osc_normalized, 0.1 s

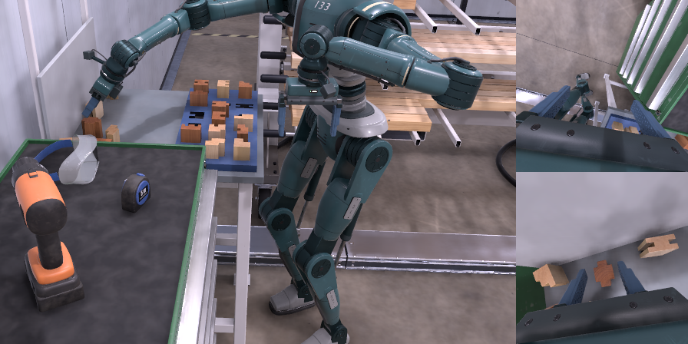R 698 -232 99, 48 -28 -83, -49 -87 0, 56. L 300 340 233, 0 0 -100, 94 -34 0, 110. Base. Camera 915 1345 825, -38 -77 -52, -91 42 4

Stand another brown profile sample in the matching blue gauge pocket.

[0.009, -0.008, -0.023, 0.008, -0.006, -0.003, -0.01, 0.000, 0.000, 0.000, 0.000, 0.000, 0.000, -1.00, 0.000, 0.000, 0.000]
